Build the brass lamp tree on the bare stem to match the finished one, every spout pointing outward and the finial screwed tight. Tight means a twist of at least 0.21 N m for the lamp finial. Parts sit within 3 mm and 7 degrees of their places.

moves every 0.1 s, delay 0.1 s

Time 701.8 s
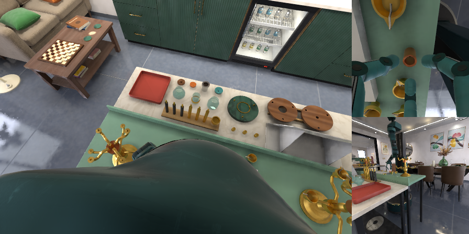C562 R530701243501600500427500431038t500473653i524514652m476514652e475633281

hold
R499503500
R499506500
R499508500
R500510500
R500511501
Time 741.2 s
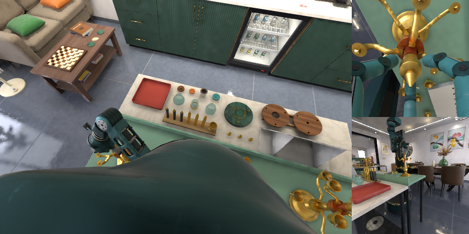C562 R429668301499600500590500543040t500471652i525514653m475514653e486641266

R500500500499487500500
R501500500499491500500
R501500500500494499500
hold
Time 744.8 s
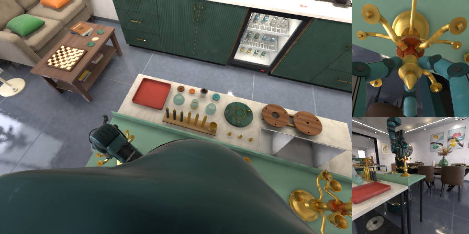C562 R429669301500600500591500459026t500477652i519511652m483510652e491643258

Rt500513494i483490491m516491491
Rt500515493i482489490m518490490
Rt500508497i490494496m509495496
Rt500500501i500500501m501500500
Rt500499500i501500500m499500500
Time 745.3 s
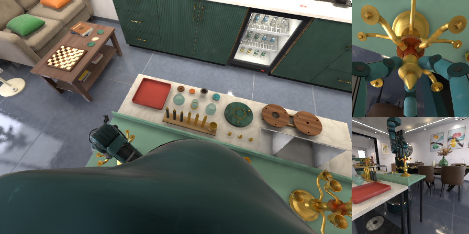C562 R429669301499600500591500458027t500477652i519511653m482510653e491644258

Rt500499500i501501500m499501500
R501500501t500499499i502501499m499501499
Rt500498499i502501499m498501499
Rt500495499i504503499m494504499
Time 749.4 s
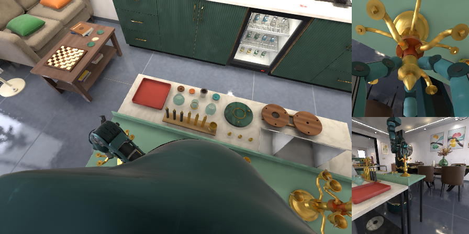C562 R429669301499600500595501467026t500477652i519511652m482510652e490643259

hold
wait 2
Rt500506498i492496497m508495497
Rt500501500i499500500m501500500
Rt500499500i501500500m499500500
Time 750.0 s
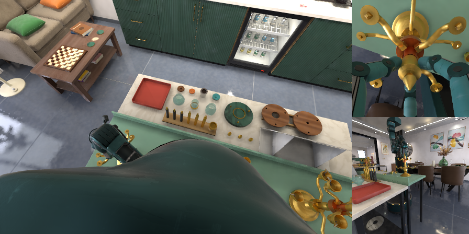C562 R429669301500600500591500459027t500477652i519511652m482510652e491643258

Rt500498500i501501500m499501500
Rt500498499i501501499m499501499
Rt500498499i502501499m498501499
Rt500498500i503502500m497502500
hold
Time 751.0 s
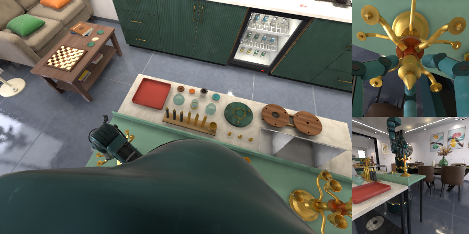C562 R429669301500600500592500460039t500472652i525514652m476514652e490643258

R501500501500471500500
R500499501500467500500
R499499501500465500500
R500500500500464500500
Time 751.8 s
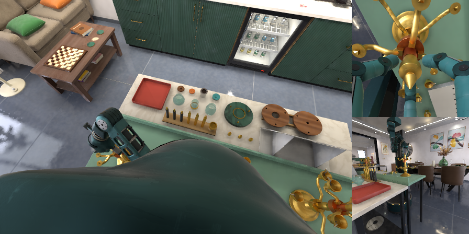C562 R429669301500600500589500545040t500472652i525514652m475514652e485641266

hold
hold
R501500500
hold
hold
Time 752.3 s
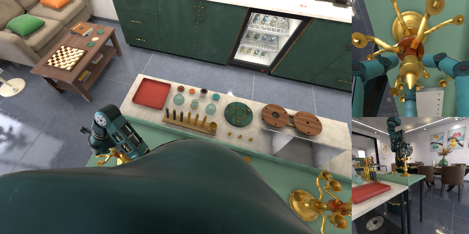C562 R429669301500600500581500559040t500472652i525514652m475514652e484640268

hold
Rt500504500i496498500m504498500
hold
Ri496498500m504498500
Rt500504500i496498500m504498500
Ri496498500m504498500
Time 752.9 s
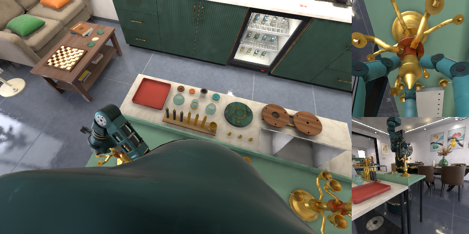C562 R429669301500600500581500559032t500475652i521512652m479512652e484640268

Rt500499500i501500500m504498500
R500500500500503500500t500501500i498499500m501499500
R500500500500510500500t500507497i491495496m508495496
R500500500500517500500t500513495i484491492m514492492
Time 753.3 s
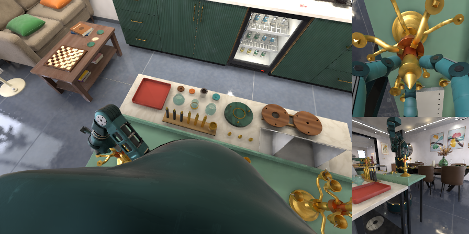C562 R429669301500600500582500558030t500476652i521512653m481511653e484640268

R500500500500523500500
R500500500500527500500
R500500500500529500500i486492493
R500500500500530500500
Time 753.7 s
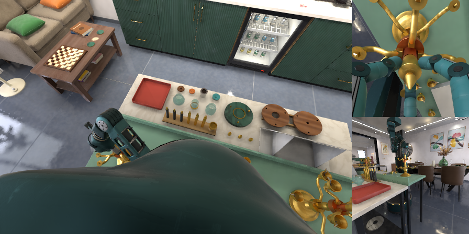C562 R429669301500600500595500531027t500477652i519511652m482510652e487642265

R500500500501530500500
R500500500501529500500
R500500500500528500500
R500500500500524500500
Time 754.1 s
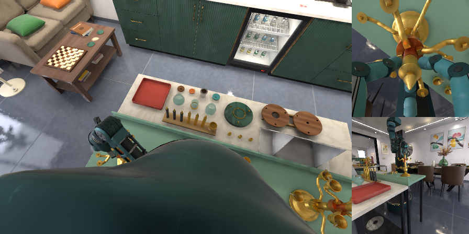C562 R429669301500600500599500489027t500477652i519511652m482510652e490643260

R500500500500521500500
R500500500501515500500
hold
hold
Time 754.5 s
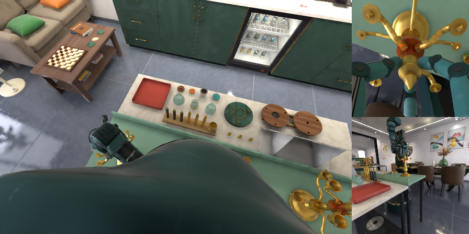C562 R428669301500600500591500460027t500478652i519511652m482510652e490643258

hold
Rt500506498i493496497m507496497
Rt500499500i500500501m501500500
Ri501500500m499500500
Rt500498500i501501500m499501500
Ri502501499m498501499
Rt500498500i502501500m498501500
Rt500497500i503502500m497502500
Rm496502500
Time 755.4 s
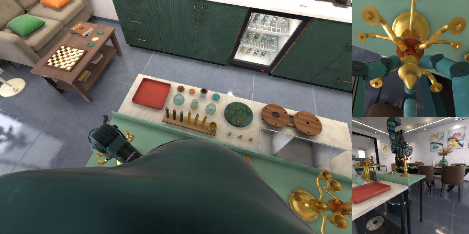C562 R428669301500600500591500459033t500474652i522512652m479512652e490643258

Ri502501500m497502500
Rt500499500
R500500500499496500500i501501500
R500500500499487500500
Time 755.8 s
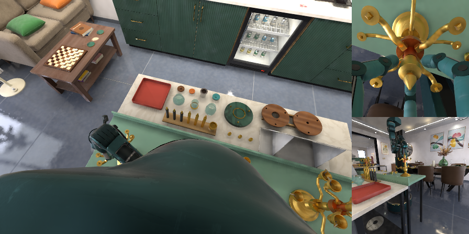C562 R428669301500600500591500459039t500472652i524514652m476514652e490643258

R500500500500478500500
R500500500500471500500
R500500500500467500500
R500500500500465500500
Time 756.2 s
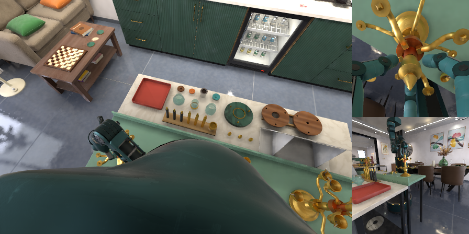C562 R428669301500600500599500485040t500472652i525514652m476514652e490643260

R500500500500464500500
R500499500500465500500
R500499501499469500500
R500500501499473500500
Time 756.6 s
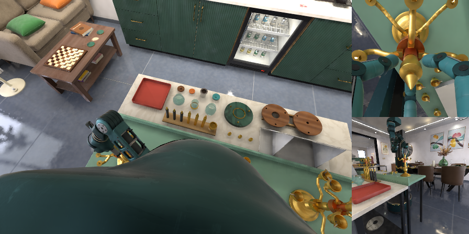C562 R428669301500600501594500535040t500472652i525514652m476514652e486642265

R500500500500481500500
R500500500500491500500
hold
hold
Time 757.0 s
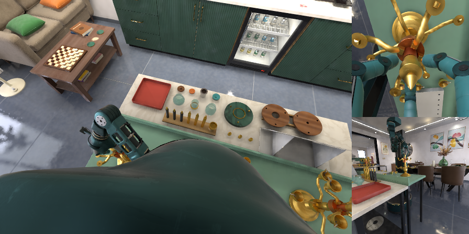C562 R428669301500600500580500560040t500471652i525514652m476514652e484640268

hold
Rt500505500i496498500m503498500
hold
Rt500505500i496498500m503498500
Rt500505500i496498500m503498500
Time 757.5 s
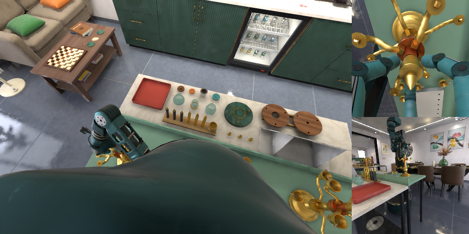C562 R428669301500600500580500559034t500475652i522513652m478513652e484640268

Rt500505500i496498500m503498500
Rt500499500i499500500m503498501
R501500500500504500500t500502499i498499499m501500500
R501500500500511500500t500508497i491495496m507496497
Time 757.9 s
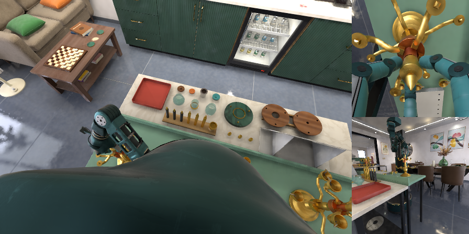C562 R428669301500600500581500559029t500477653i521512653m480511653e484640268

R501500500500518500500t500515494i483490492m515492492
R501500500500522500500t500518492i479488489m519489489
R501500500500526500500
R501500499500529500500i480488489
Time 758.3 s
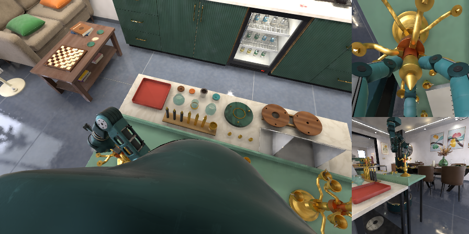C562 R429669301500600500592500540026t500479652i519511652m482511652e486641266

R501500499500530500500t500515493i482489490m516491491
R502500500500530500500t500517492i480488489m518489490
R501499500500530500500
R501499500500528500500
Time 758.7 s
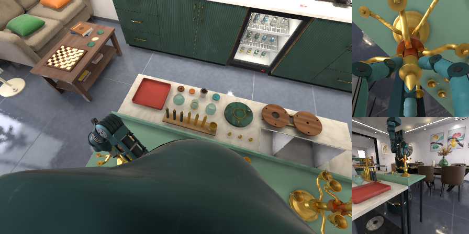C562 R429669301500600499600500500026t500479652i519511652m482511652e489643261

R501499500501525500500
R501499500501522500500t500515493i482489490m516490491
R501499500500515500500t500514494i485490492m514491493
R501499500500507500500t500516493i483489490m516490491
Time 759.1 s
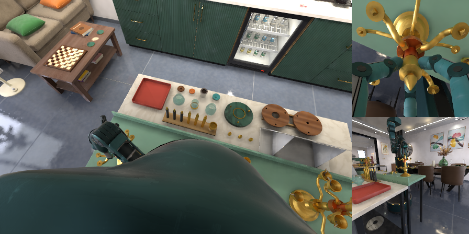C562 R428669301499600500593501464026t500479652i519511652m482511652e491643258

Rt500517492i481488489m518489490
Ri481488489
Rt500515493i484489491m515491491
Rt500508497i492494496m508495496
Rt500501500i499500500m501500500
Rt500499500i501500500m499500500
Rt500499500i501501500m499501500
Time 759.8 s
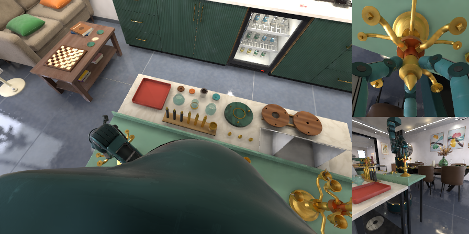C562 R429669301499600500591501459029t500477653i520512653m481511652e491643258

Rt500498499i501501499m499501499
Rt500498499i502501499m498501499
Rt500495499i504502500m496503500
Rt500496500
hold
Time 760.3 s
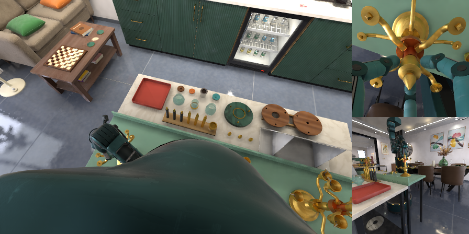C562 R429669301499600500591501459037t500472652i523513652m477513652e491643258

hold
R500500500500496500500
R501500500500487500500
R501500500500478500500
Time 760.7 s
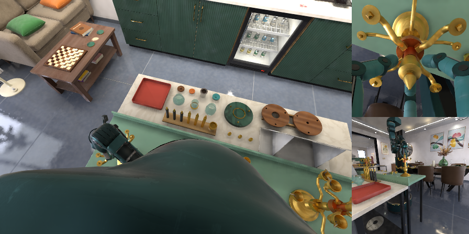C562 R429669301499600500593501462040t500471652i524514652m476514652e491643258

R501501500500471500500
R500500500500467500500
R500500500500464500500
R499500500500464500500
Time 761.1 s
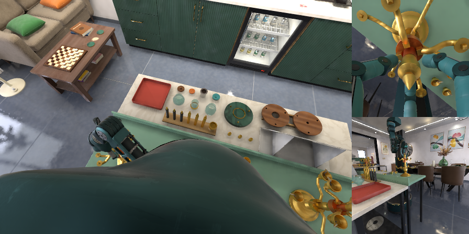C562 R429669301500600500600500504040t500471652i524514652m476514652e489643261

R500500500499466500500
R500500501499469500500
R500500501500473500500
R500500500500481499500
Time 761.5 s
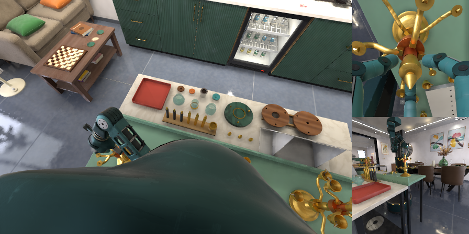C562 R429669301499600500587501549040t500471652i524514652m476514652e486641266

hold
R500500500500498500500
hold
hold
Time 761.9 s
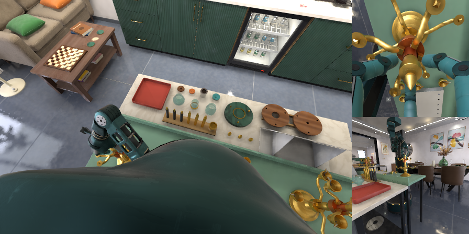C562 R429669301500600500580500559040t500471652i524514652m476514652e484640268

Rt500503500i498499500m501499500
Rt500505500i496498500m503498500
Rt500505500
Rt500505500i496498500m503498500
Rt500502500i496498500m503498500
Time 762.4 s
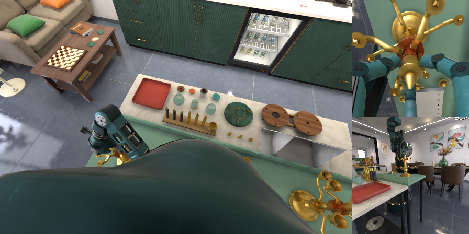C562 R429669301500600500581500559033t500475652i522512652m478513652e484640268

Rt500499500i499499500m503498501
R501500500500501500500i501500500m503498501
R501500500499507500500m504498501
R500500500500514500500t500504499i496498498m503498498
